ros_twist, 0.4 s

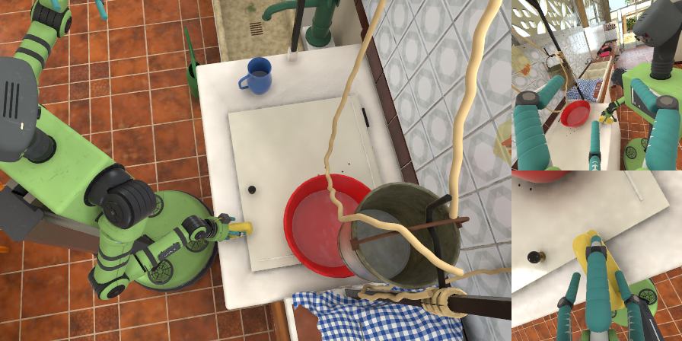R 206 -382 65, 38 -37 -85, -70 -72 0, 70. L 345 61 780, -49 -87 -7, -86 47 22, 102. Camera 100 -553 1379, 25 18 -95, 59 -81 0

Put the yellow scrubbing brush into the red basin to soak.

right_twist: {linear: {x: 0.000, y: 0.000, z: 0.000}, angular: {x: 0.00, y: 0.00, z: 0.00}}
right_gripper: {position: 0.030}
left_twist: {linear: {x: 0.000, y: 0.000, z: 0.000}, angular: {x: 0.00, y: 0.00, z: 0.00}}
left_gripper: {position: 0.102}
